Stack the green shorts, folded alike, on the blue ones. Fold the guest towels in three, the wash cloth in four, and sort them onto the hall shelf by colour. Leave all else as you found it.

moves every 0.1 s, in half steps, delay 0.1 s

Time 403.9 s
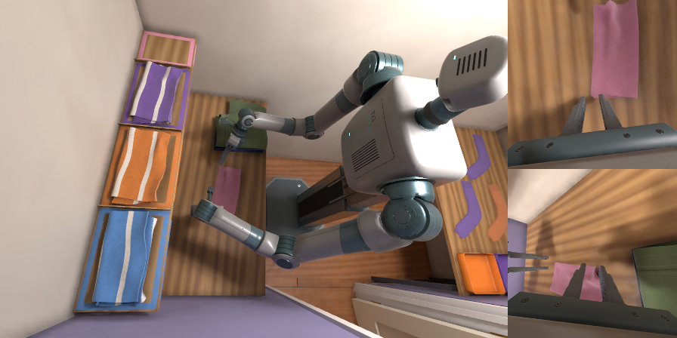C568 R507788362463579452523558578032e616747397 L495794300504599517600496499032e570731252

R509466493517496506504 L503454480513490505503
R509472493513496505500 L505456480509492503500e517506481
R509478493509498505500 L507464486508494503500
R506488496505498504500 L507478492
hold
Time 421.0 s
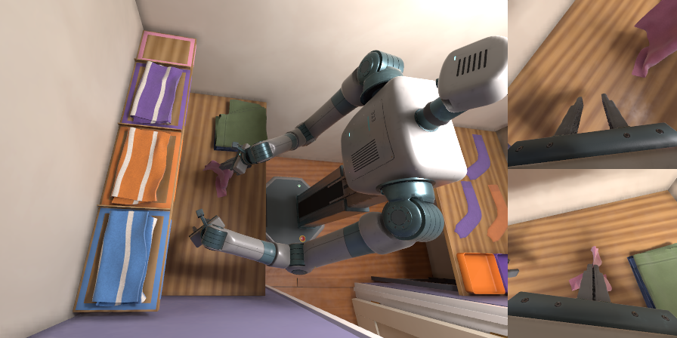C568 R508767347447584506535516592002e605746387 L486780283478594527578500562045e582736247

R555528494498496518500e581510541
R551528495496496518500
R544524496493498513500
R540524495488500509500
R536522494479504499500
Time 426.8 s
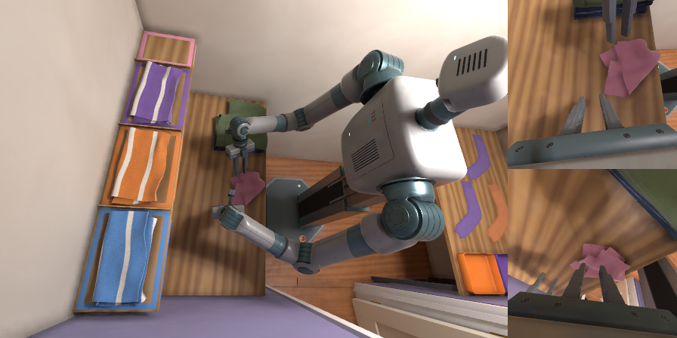C568 R530785345513586452588512545034e602744405 L514788309497593537600500508034e592740247

R474530484508502484500 L550526545501528496500e503504520
R479534482508502484500 L548526544501526496500e503504520
R485532482507502487500 L540522536501522498500
R493526485505502491500 L531516526499516497500
R499514491 L518508515501510498500
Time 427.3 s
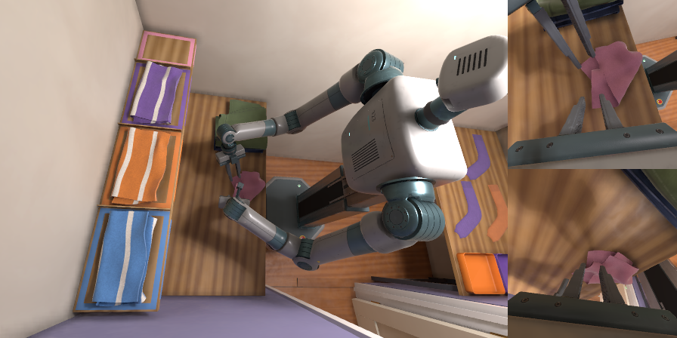C568 R525792342524587456590498544034e590741399 L524794318507593537599497488034e593741251

R501504496501500498500 L508502507500504500500
hold
hold
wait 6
R502504501 L501502498500502500500
R501510498 L501508496
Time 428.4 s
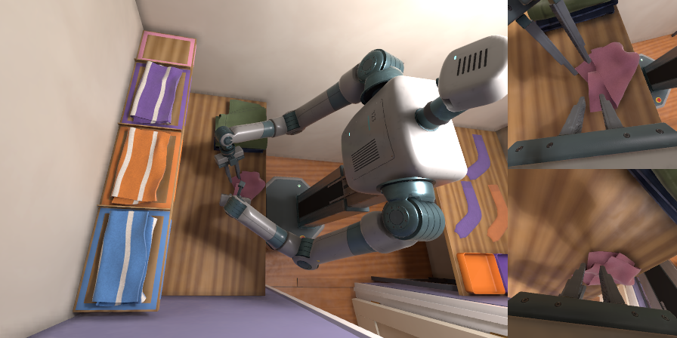C568 R525794341525586456590496544034e589740398 L526795319508593537599497485034e593741252

R501518498 L503514497500504500500
R501522496 L504520499500506500500
R501524496 L504522499500508500500
R503526497 L503522499498506499500
R503520497 L501518498498506499500
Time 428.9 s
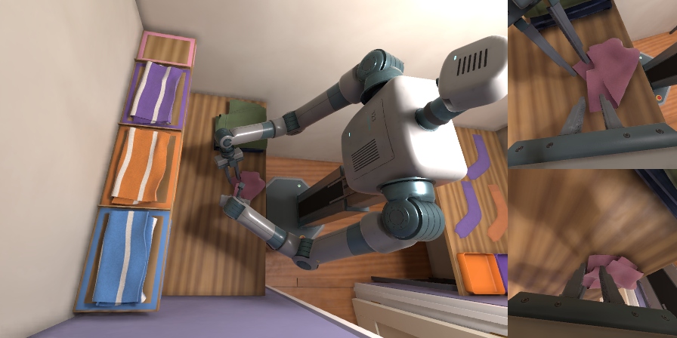C568 R525798340525586456590496544034e589740397 L526799319510593537598497481034e593741251

R503516499 L501514498
L503508499
hold
R503498499
hold
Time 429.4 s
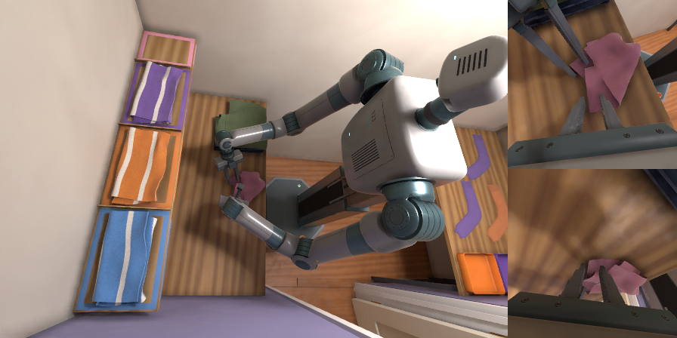C568 R525801340525586456590496544034e589740396 L526802319511593536598496479034e592741252

hold
R502498501
hold
R502500501
R503502499 L502500501
L501502503
R503504497 L503504503
L503504503
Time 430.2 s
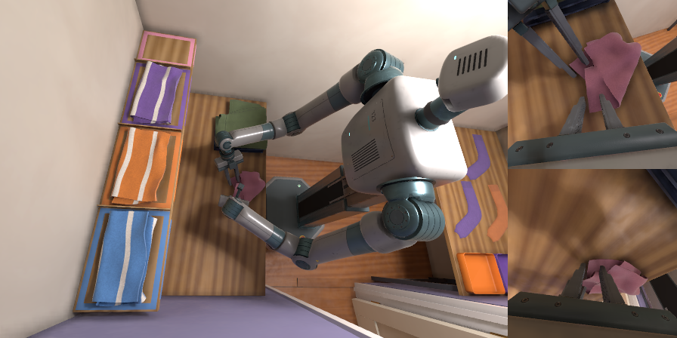C568 R525802340525586456590496544034e589740396 L526802319511593536598496479034e592741252

R503504497 L503504503
R503504499 L501504503
R503506497 L501504503
R504504499500502500496 L503504503500500500495
R508504501 L506504502
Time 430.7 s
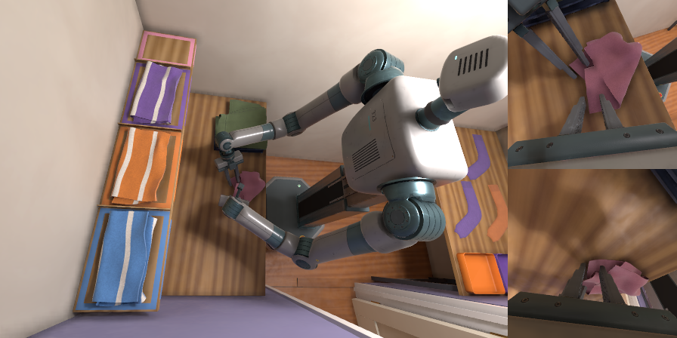C568 R525802339525587456590496544034e589740396 L526803319511593536598496479034e592741252

R509504503500500500494 L508504501500500500494
R509504503 L511504500
R509504503500500500492 L511504500502500501493
R509504503 L511504498
R509504503502500501497 L509504499500500500496
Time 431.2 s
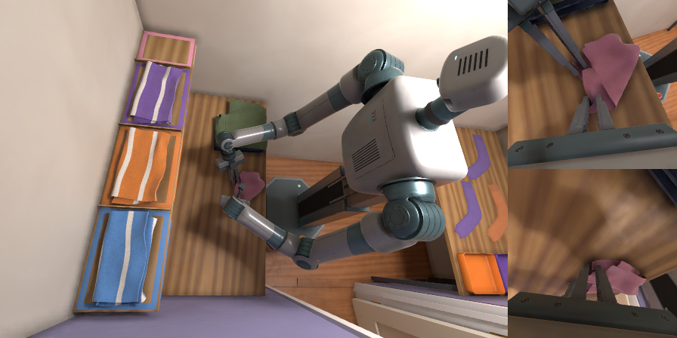C568 R526802340525586456590496544016e590741396 L527803319511593536598496479017e593741252

R509504503 L510504497
R509504503500500500495 L509504499500500500496
R511504506 L510504497
R511504504500500500495 L510504497500500500497
R511504504500500500495 L510504497
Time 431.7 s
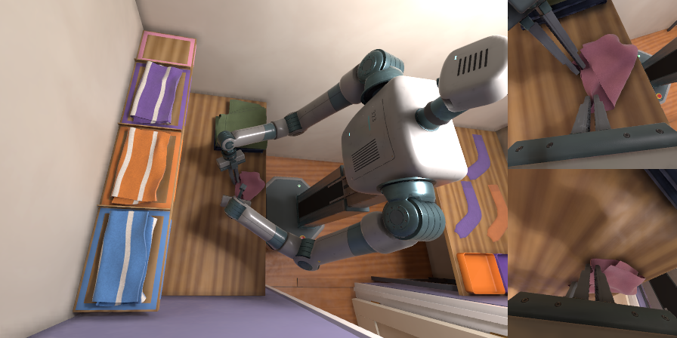C568 R527802340525586456590497544011e591741397 L528803319511592536598497479009e594741251

R509504503 L510504497
R509504505 L510504497
hold
hold
hold
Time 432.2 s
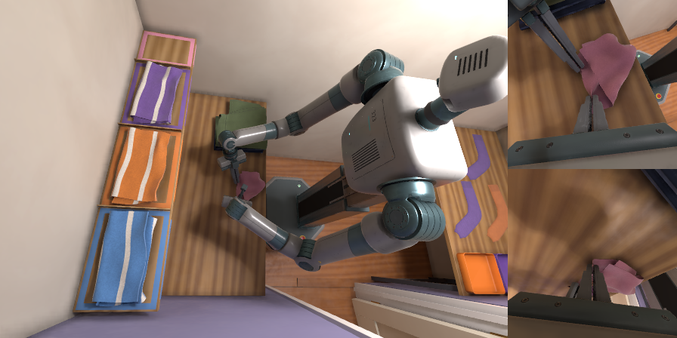C568 R528802341524586456590497544004e593742397 L529803319511592537598497479005e595741250

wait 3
L504506499
hold
hold
R506502502 L504502499
R506498502 L504498499
R506496502 L504496499
R504492501 L504492499
R502490501 L503490499
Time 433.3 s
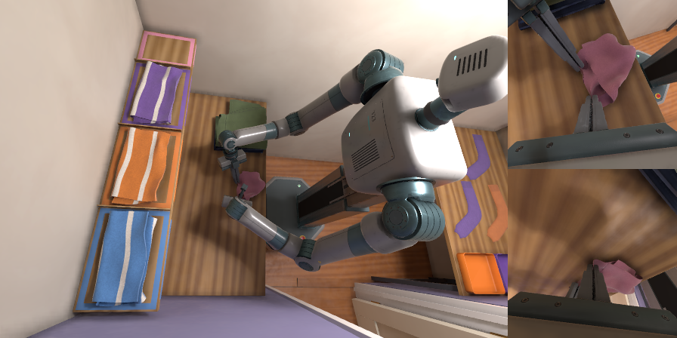C568 R529802341525586456590497544002e593742398 L530803319511593536598496479003e595741250

R500488500 L501488498
R497484501501504503500 L498482499499500504500
R494476506500510506500 L494474500498498506500
R490464511499516510500 L485462499499496510500
R484454516497520514500 L480452497497496514500
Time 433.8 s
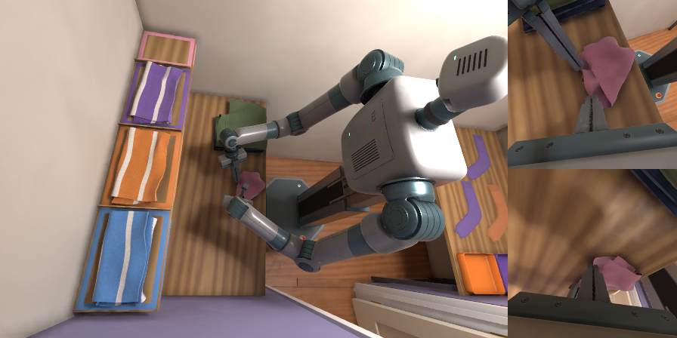C568 R528799341522587456591498542002e594742398 L529799319510593536598498479003e595741249

R479448518499518515500 L475446498498494516500
R476448519499516515500 L473446499499494515500
R474448519498514516500 L471446498497494514500
R473448516498512516500 L467444497497496514500
R471448515500512517500 L468446495497496514500e484496503
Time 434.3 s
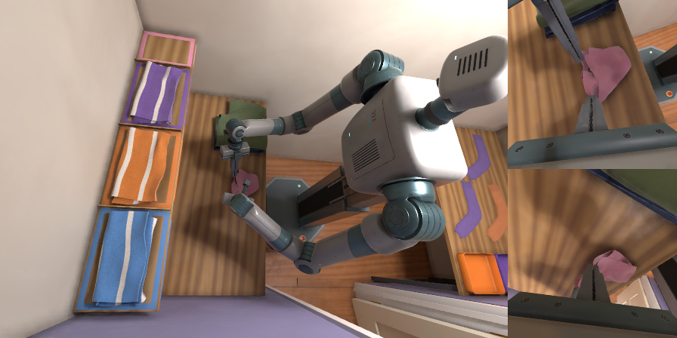C568 R522787345504588453596510528002e599744401 L523787318497594534598509484003e594740248

R469448515500512517500 L468448493497494514500
R469448515500512517500 L468448495497494514500
R469448517500512517500 L465446496497494514500
R467448514501512515500 L463448496497496514500
R466448513500512517500 L462448495497494514500
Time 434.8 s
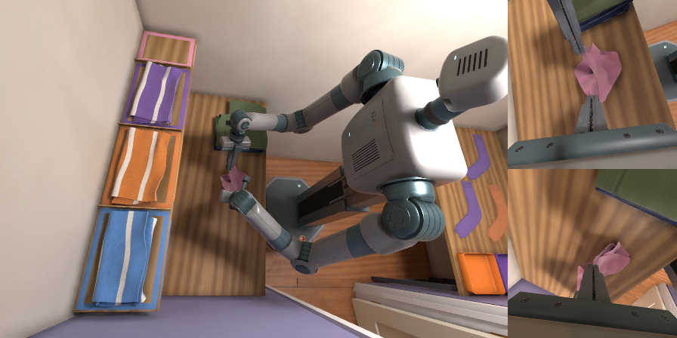C568 R516776349490588453596522520002e601744402 L516776317486594532597519487003e590739248

R464448511498510516500 L462450495497494514500
R466450511498510516500 L463450496497494514500
R464448511499510515500 L462450495500496513500
R464448511497508514500 L462450495500498513500
R463448510497506514500 L462450493502498511500e475490504
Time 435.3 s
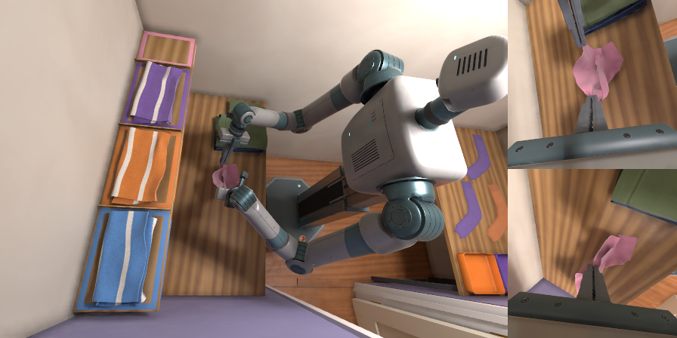C568 R507764352474585455593534511002e599743402 L506764315474592529595529491003e585737248

R464450513497506514500 L462450493502496511500
R464452513497506514500 L463452491502496511500
R463452510497506514500 L463450491502496513500
R461452508497506514500 L464452489502498513500
R460452505497506514500 L462452489502498511500
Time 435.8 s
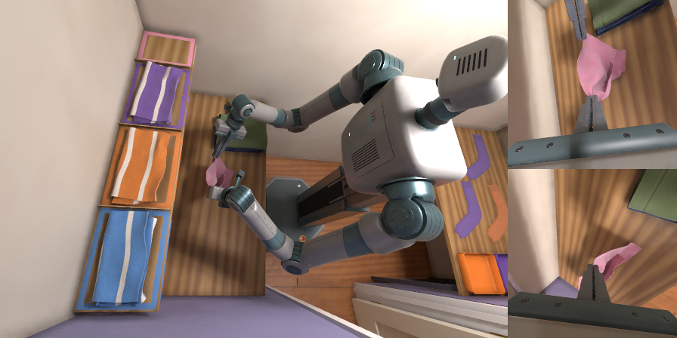C568 R498753354463581454590544506002e595742402 L497753314465589530592538494003e579735248

R459454507497506514500 L460452488500498511495
R459454509497506514500 L459452490500496511500
R457454513497506514500 L459454490500496511500
R458454511497506514500e470488506 L459454490502496511500
R465460509498504512500e473488505 L465460490502498511500
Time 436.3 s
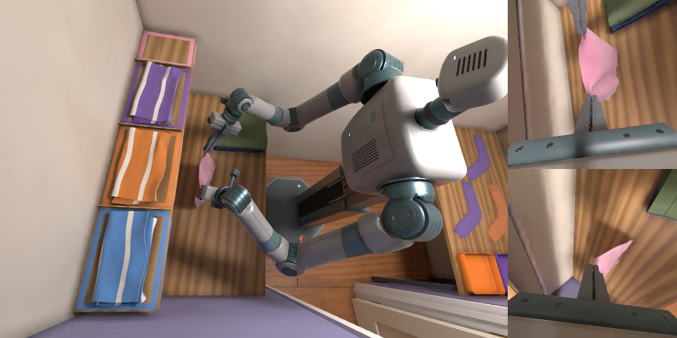C568 R488743356453575454585553500002e589740402 L487743311457585530589546496002e573731247

R475468504499504508500e478490503 L473470493501498509500
R487482502e488494498 L485484495
R496490501
hold
hold
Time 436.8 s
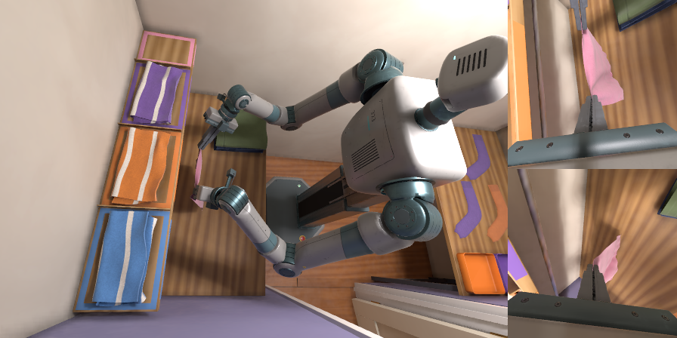C568 R483738357449573455582557498002e585738402 L482738310453583530587550497002e570729246

hold
hold
hold
hold
hold
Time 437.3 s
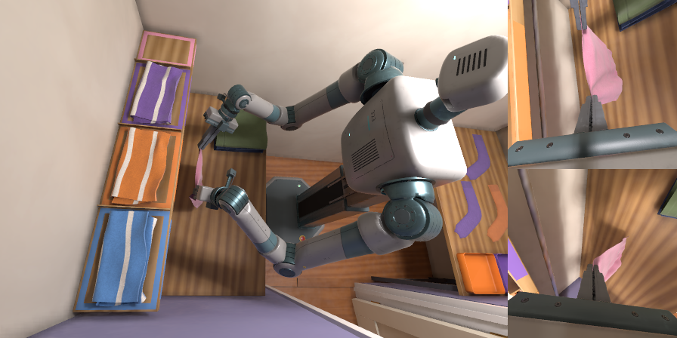C568 R483738357448573455582557498002e585739402 L482738310453583530587550497002e570729246

hold
hold
hold
hold
hold
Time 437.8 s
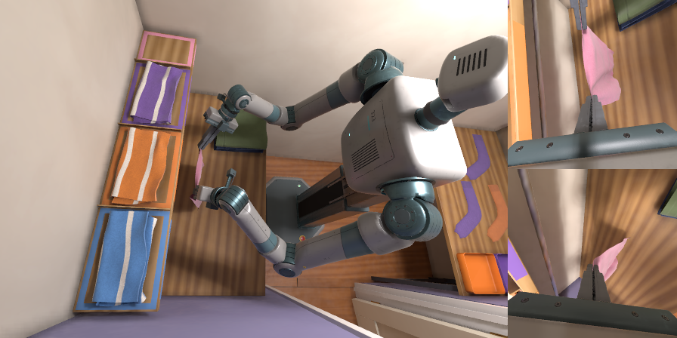C568 R483738357448573455582557498002e585739402 L482738310453583530587550497002e570729246

hold
hold
hold
hold
hold
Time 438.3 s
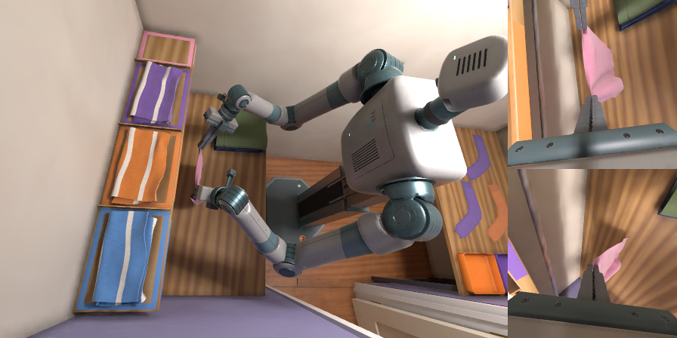C568 R483738357448573455582557498002e585739402 L482738310453583530587550497002e570729246

hold
hold
hold
hold
hold
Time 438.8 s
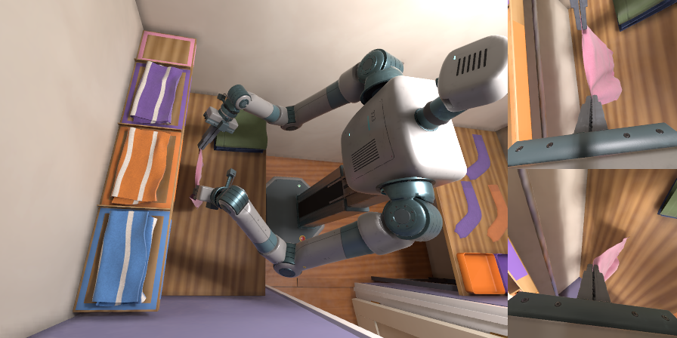C568 R483738357448573455582557498002e585739402 L482738310453583530587550497002e570729246

hold
hold
hold
hold
hold
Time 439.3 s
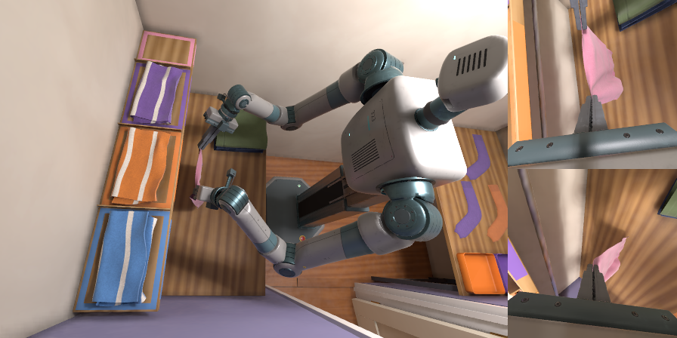C568 R483738357448573455582557498002e585739402 L482738310453583530587550497002e570729246

hold
hold
hold
hold
hold
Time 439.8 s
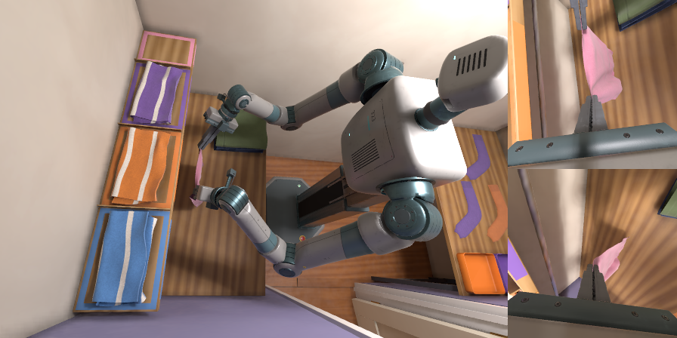C568 R483738357448573455582557498002e585739402 L482738310453583530587550497002e570729246

hold
hold
hold
hold
hold
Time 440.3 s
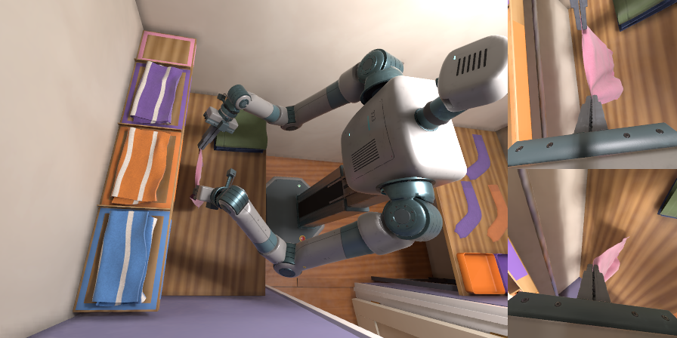C568 R483738357448573455582557498002e585739402 L482738310453583530587550497002e570729246

hold
hold
hold
R508504501 L509502499
R516510502 L516510497501500498500
R527520501499500497500 L527520495
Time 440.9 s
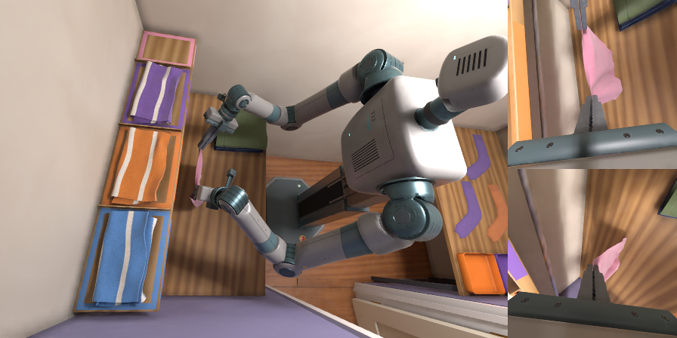C568 R483738357448573455582557498002e586739402 L482738310453583530587550497002e570729246

R535526502499500496500 L534526493501500496500e526516499
R540528501500500494500 L539528492500498494500e530516498
R540526501500500494500 L541528493500498494500e529514497
R542526502500500494500 L542526496500498494500e527512495
R544526503499500491500 L544524496500500494500e527512495
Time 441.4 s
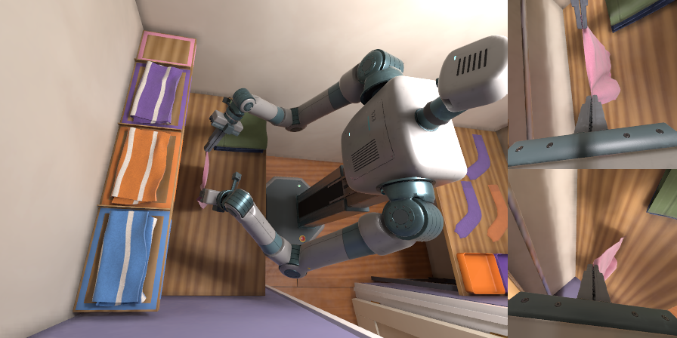C568 R490744357451574454584554498002e593741402 L489744309456584531588547498002e576732245

R545524503499500491500 L544522496498500493500
R548520502501500492500 L544518496498500493500
R548520502501500492500 L546520497498500493500
R548520502501500492500 L547520498498500493500
R546520501501500490500 L547522498499500491500
